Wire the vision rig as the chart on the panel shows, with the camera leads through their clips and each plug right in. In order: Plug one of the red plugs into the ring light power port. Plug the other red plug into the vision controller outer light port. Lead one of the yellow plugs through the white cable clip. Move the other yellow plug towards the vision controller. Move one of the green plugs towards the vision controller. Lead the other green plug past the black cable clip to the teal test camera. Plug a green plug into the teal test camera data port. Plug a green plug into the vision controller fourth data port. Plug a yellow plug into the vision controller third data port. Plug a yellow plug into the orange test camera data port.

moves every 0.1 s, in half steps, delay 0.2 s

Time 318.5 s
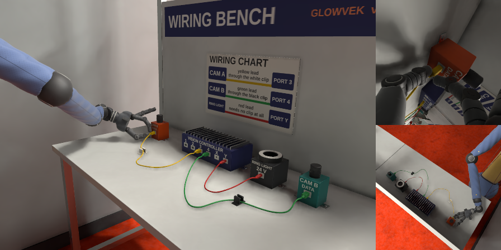C517 R448621628590542510531421553066t500476679i515627655m485500670e385545504

hold
hold
R505498503
R498496499500500500500
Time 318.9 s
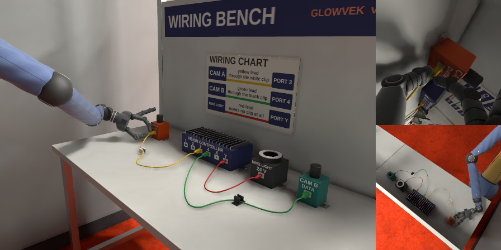C517 R448621628590542510531421553065t500477678i515627655m485502671e385544504

R498496499
hold
hold
Rt500488500m500510505
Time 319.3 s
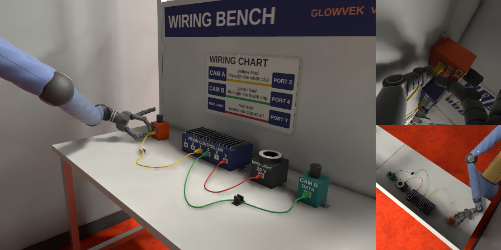C517 R447621627590542509531421553063t500480678i515627655m485503672e386544503

Rt500486498m500519507
R499498502500500500500
Rt500488499m500511504
R496496499t500500501m500499500
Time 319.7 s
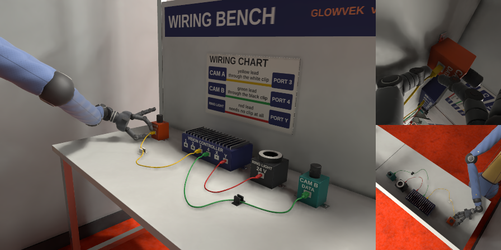C517 R448621628590542509531421553082t500468676i515627655m485518678e386544504

Rt500505500m500495499
Rt500507500m500494499
R496496501t500505500
hold
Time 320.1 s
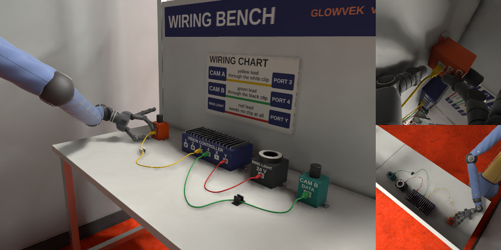C517 R448621627590542510531421553080t500469677i515627655m485516678e386544503

hold
hold
R486490508
R473482516e501494516
R464470519
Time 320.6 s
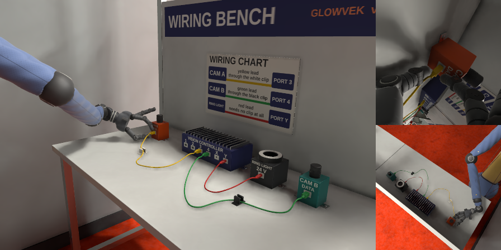C517 R447620628590542510531421553077t500472677i515627655m485514678e386544504

R465462514
R473474508
hold
hold
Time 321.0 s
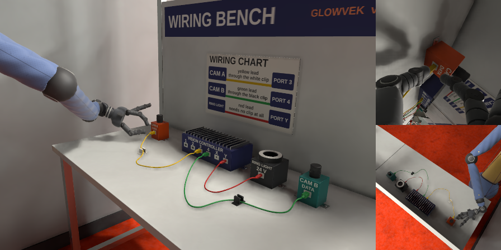C517 R440615631590542510531421553077t500472677i515627655m485514678e388540506

R498496501
R496494499t500479500i500465521m500523501
R490486493t500476500i500452523m500536500
R482474487
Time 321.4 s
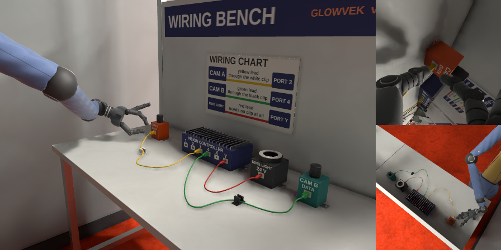C517 R440615631590542510531421553079t500468677i515620660m485518679e388540506

R468460476i500476506
R457450467i500484501
R448442457i500487501
R441442455i500488500
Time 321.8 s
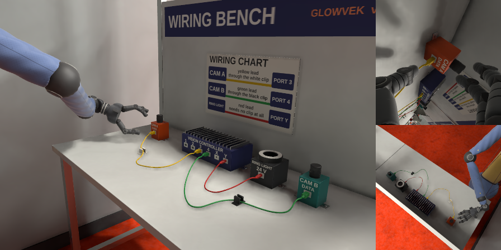C517 R434607626590542510531421553092t500448677i515575678m485550678e394534502

R440450453i500488500
R446460457i500488500
R457470467i500488500
R469480478t500503499i500499500m500498500
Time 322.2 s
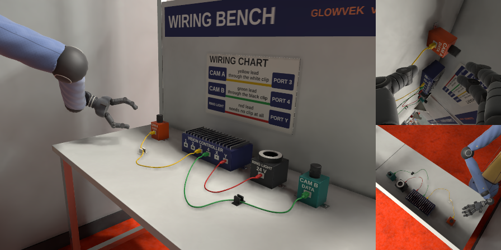C517 R422596615590542511531421553084t500448677i515558678m485550678e402520500

R482490489t500512498i500495500m500492499
Rt500501500i500499500m500499500
Rt500496500i500495500m500503500
Rt500493501
